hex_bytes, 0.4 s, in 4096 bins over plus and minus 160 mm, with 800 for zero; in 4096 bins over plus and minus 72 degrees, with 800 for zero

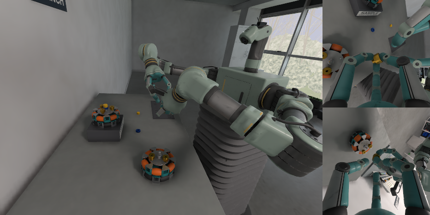R 9 233 628, 29 71 -65, 29 -71 -65, 38, tips 0 -28 146, 23 14 146, -23 14 146. L 29 273 584, -29 70 65, -28 -71 64, 15, tips 0 17 147, 14 -7 145, -13 -7 146. Base. Camera 513, 3 41 91, 100 -7 0

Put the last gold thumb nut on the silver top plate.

8067ED8677E87DF7FEBAB800800800800800800800800800800800800800800800FED800800800800800800800800800800800800
